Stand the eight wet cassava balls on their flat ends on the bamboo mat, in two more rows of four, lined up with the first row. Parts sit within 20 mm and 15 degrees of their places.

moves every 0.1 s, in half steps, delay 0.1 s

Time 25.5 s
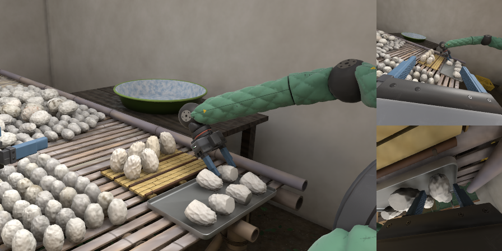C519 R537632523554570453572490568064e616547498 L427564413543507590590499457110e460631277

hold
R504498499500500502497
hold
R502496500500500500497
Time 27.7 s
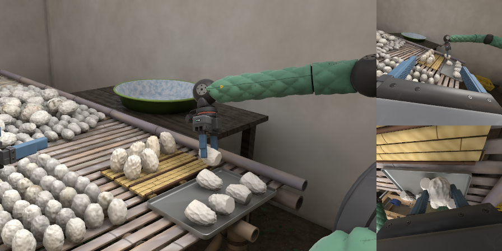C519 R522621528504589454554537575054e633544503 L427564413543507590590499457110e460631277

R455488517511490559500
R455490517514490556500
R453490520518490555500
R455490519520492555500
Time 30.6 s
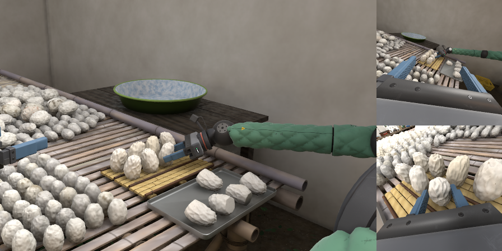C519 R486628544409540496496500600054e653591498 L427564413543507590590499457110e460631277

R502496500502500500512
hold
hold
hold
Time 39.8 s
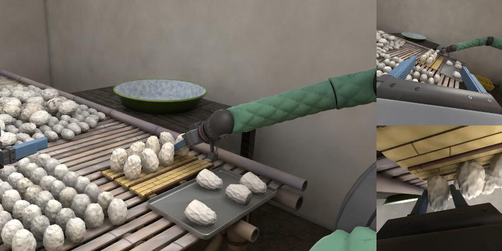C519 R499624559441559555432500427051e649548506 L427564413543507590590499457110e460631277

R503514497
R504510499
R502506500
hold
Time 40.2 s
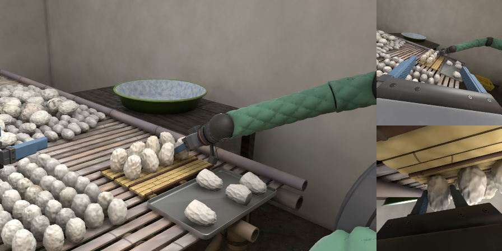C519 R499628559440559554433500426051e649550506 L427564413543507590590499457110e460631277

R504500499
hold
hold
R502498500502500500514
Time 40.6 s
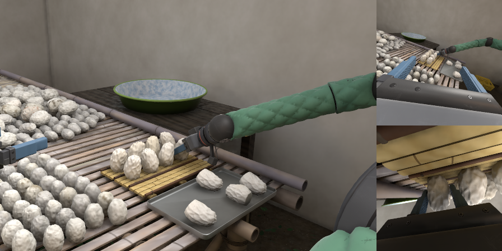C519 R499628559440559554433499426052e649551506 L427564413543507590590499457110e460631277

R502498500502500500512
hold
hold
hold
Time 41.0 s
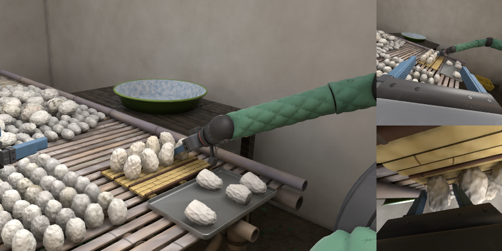C519 R499629559440558555433500426064e649551506 L427564413543507590590499457110e460631277

hold
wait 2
R512476491
R523456478498500499503
R537442460492500492500e515438502 Le498500507
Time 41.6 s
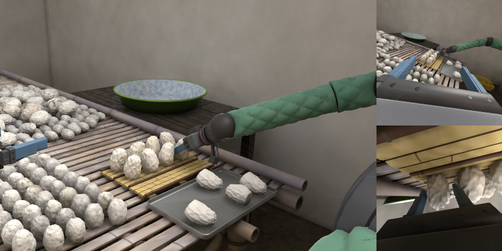C519 R500625558440559555432500426064e650550506 L427564413543507590590499457110e460631277

R543440442485500483500
R544456437477500473500
R538486439469500467500
R535496442466500463500
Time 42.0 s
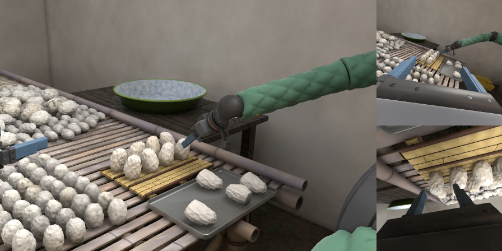C519 R509616545450574546432500426067e655533506 L427564413543507590590499457110e460631277

R535498444466500463500
R537496443466500463500
R536496439466500463500
R536496437466500463500
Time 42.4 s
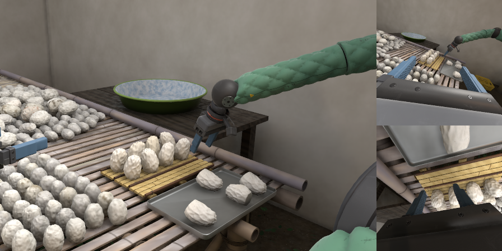C519 R517616533473593525432500426067e652523505 L427564413543507590590499457110e460631277

R536496437466500461500
R537496441466498463500
R536496439466498463500
R536496439466500463500e445512493
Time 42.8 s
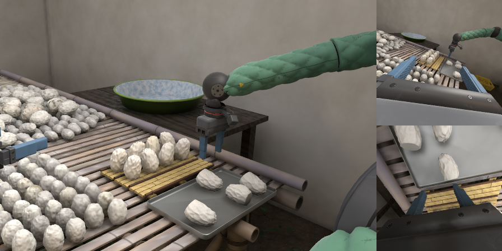C519 R524616520500600501433501426067e646522504 L427564413543507590590499457110e460631277

R536496439466500463500
R536496439466500463500
R536496439466500463500
R539500435467500465500
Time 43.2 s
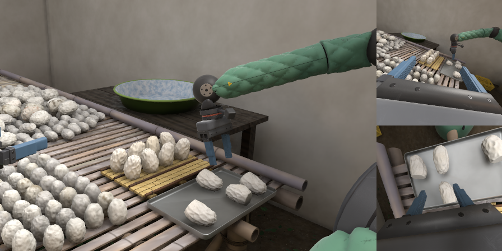C519 R532615507527593476433500426067e638524503 L427564413543507590590499457110e460631277

R541506434472500470500e466528496
R534512448483500480500
R522512464492500492500
R512508483
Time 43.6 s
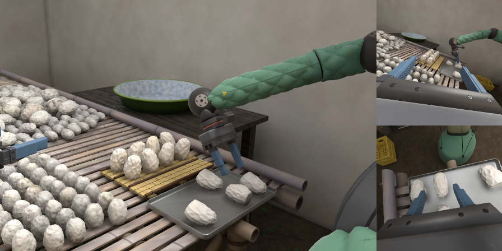C519 R539617495543581461433500426067e634528503 L427564413543507590590499457110e460631277

R505502495
hold
hold
R509520494500498498500
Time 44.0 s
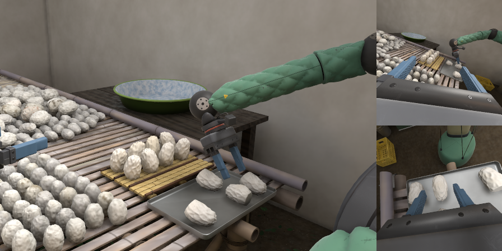C519 R540618493543581461433500426067e635529503 L427564413543507590590499457110e460631277

R516544488500496498500
R517554487500496500500
R517552487500498502497e490532500
R516544488
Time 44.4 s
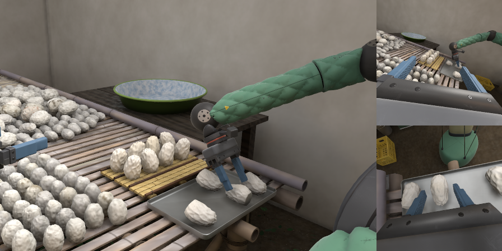C519 R542628491545580461435500424067e635534503 L427564413543507590590499457110e460631277

R510526491502500500497
R507512494
hold
hold
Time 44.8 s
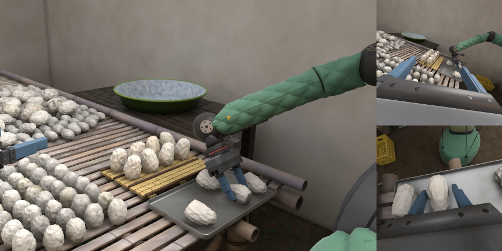C519 R544634489545581462435501424061e635536504 L427564413543507590590499457110e460631277

R502496500498500500497 L504496499
hold
R502498500500500502497
hold
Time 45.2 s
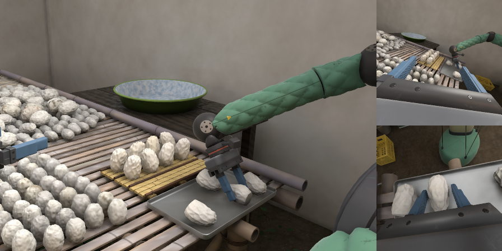C519 R544633489545580461435500424055e635537504 L427564413543507590590499457110e460631277

R504496499500500500497
hold
R502498500500500500497
hold
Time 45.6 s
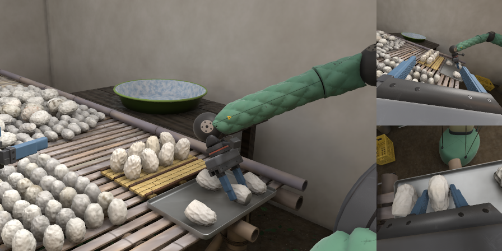C519 R544633489545581462435500424051e636537504 L427564413543507590590499457110e460631277

R502498500500500500497
hold
R502498500500500500497
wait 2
R502474500500500502497
R500448506502500501500
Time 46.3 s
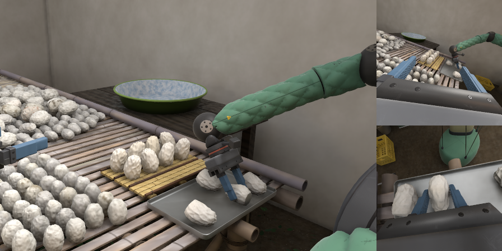C519 R544633490545580461435500424049e635537504 L427564413543507590590499457110e460631277

R487432530508500508500e493462496
R472428554516500517500
R467444566525500527500
R468472562531500533500
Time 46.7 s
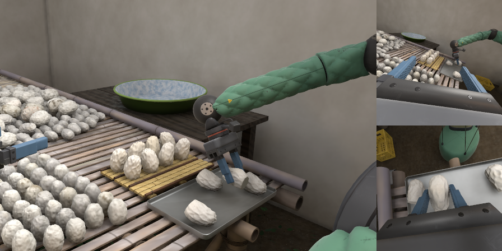C519 R541620496540586467435501424049e637528503 L427564413543507590590499457110e460631277

R470484561532502537500
R469488559532502537500e525486502
R467492560534500537500e521488501
R466490560536500538500e525494502
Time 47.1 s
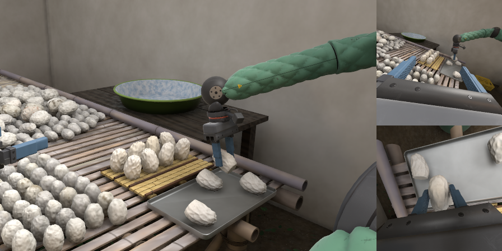C519 R533617510515598488434501425049e645522504 L427564413543507590590499457110e460631277

R466492560534502539500e521502503
R467496560534502539500
R468498562534500539500
R467500560534500539500
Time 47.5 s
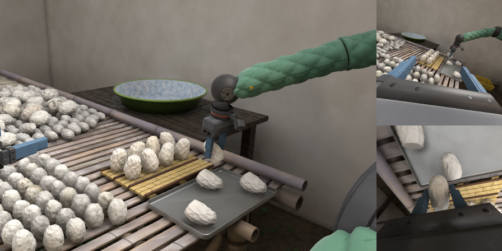C519 R525615524487598515433502426049e652520504 L427564413543507590590499457110e460631277

R469502559532500539500
R469504557532500539500
R467516560532500537500
R470528555527500533500
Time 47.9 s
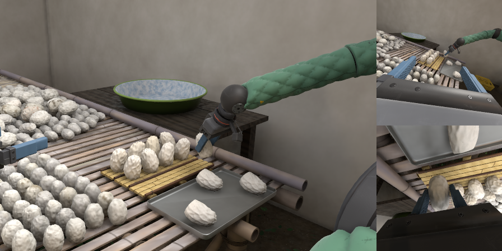C519 R517616538460583538432501426049e658525505 L427564413543507590590499457110e460631277

R482538535516500521500
R497536511506500509500e482538502
R502520500e482520500
Re490516500
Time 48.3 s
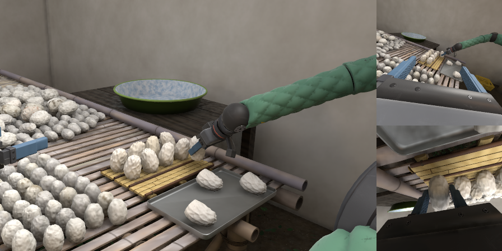C519 R513624546448571548432500427049e658535507 L427564413543507590590499457110e460631277

hold
hold
hold
hold
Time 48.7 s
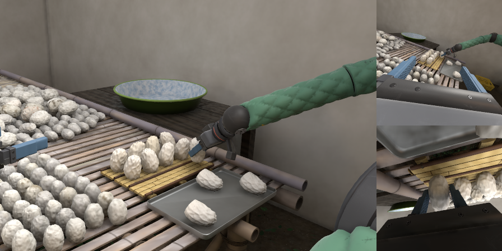C519 R513624546448571548432500426049e658536507 L427564413543507590590499457110e460631277

R502498500
R501498498
R503498497
hold
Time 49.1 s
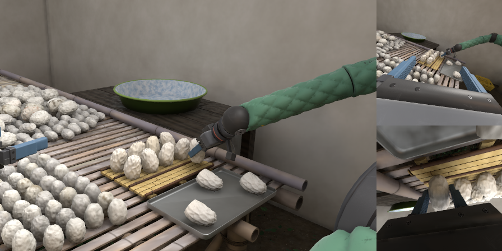C519 R513625545448571548432500426049e658537507 L427564413543507590590499457110e460631277

hold
hold
R502506500
R502514500
R502514500
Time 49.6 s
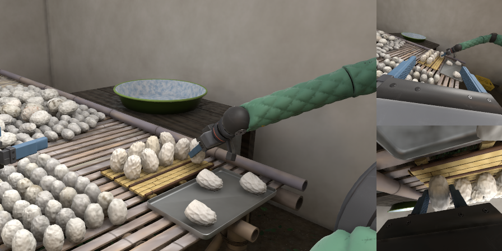C519 R513626546448571548432500426049e658537507 L427564413543507590590499457110e460631277

R502508500
R504504499
R504500499
hold
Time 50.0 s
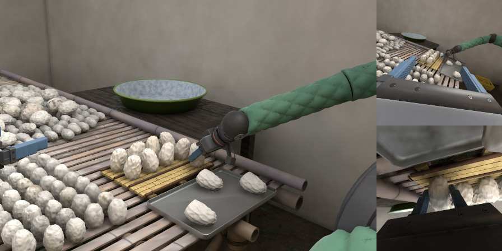C519 R513629546448571548432500426049e658539507 L427564413543507590590499457110e460631277

hold
R502500500
R502502500
hold
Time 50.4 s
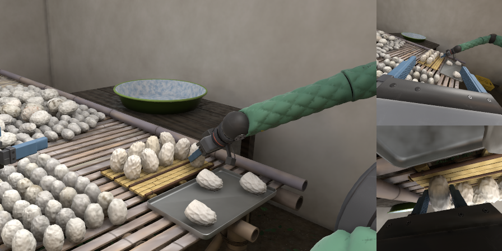C519 R513629546448571548432500426049e658540507 L427564413543507590590499457110e460631277

hold
R502500500500500500513
hold
hold
hold
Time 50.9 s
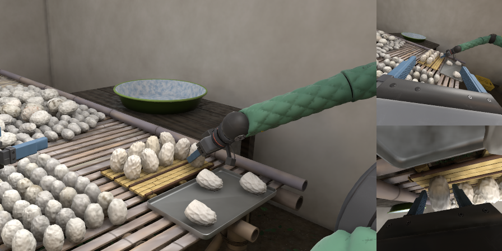C519 R513629546448571548432500426062e658540507 L427564413543507590590499457110e460631277

hold
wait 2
R504496499
R504494499
hold
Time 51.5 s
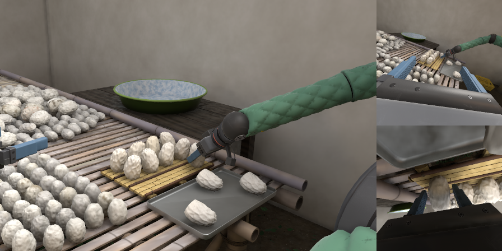C519 R513629546448571548432500426062e658540507 L427564413543507590590499457110e460631277

hold
hold
R510476491
R519452479500500500505
R532434453e524460498
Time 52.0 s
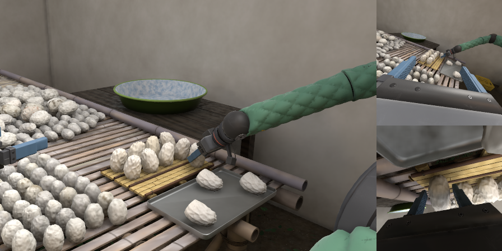C519 R514627545448571548432500427062e659539507 L427564413543507590590499457110e460631277

R541432424500498500500
R543452401500494500500
R539482385500494500500
R532504381500494500500e515510500
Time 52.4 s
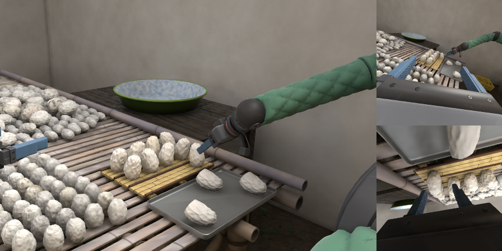C519 R521614530447570547434500425062e669530506 L427564413543507590590499457110e460631277

R526518390e500514502
R516524424e490522502
R506524459500498500500
R502516483
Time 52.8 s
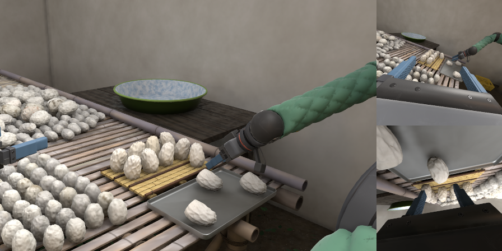C519 R527617508446570546436500423067e672533506 L427564413543507590590499457110e460631277

hold
hold
hold
R493518506
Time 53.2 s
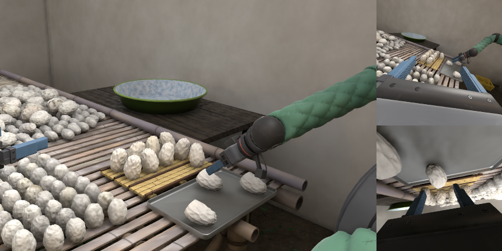C519 R527620506445570546436501423067e672535506 L427564413543507590590499457110e460631277

R485542514498498500500
R482554517
R483550516500500500497
R486540512
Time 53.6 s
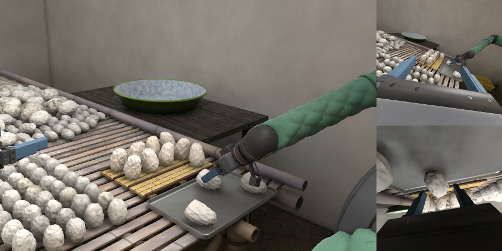C519 R523629509445571544437500422067e669540507 L427564413543507590590499457110e460631277

R491526506500500500500
R499510502500500500497
hold
hold
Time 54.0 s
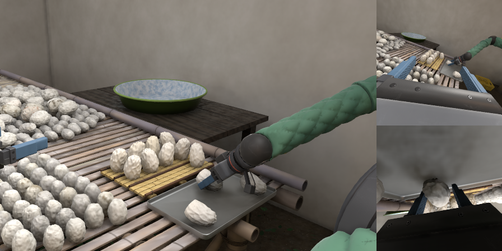C519 R521634510445571545437500422061e665544507 L427564413543507590590499457110e460631277

R502498500500500500497
hold
R502496500500500500497
hold
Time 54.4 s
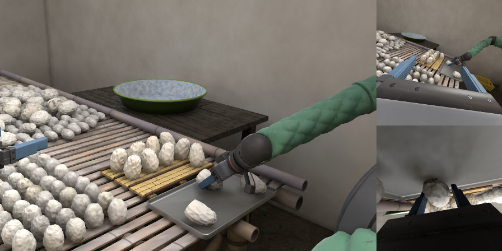C519 R521634510445571545437500422055e665544507 L427564413543507590590499457110e460631277

R502496500500500500497
hold
R502498500500500502497
hold
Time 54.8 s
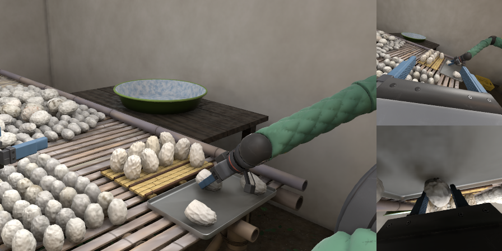C519 R521634510445571545437500422053e665544507 L427564413543507590590499457110e460631277

R504498499500500500497
hold
R502498500500500500497
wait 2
R502476500499504502500e492486500
R500456502495512505500e492480500
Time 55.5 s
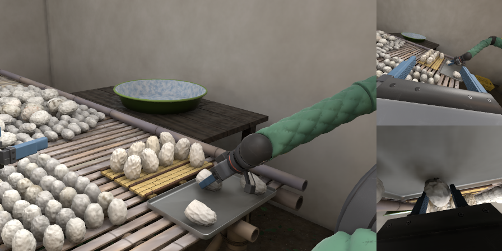C519 R521634510445571545437500422052e666544507 L427564413543507590590499457110e460631277

R494454510485532516500
R487464516476552527500
R486474518471564534500
R488480517472566538500
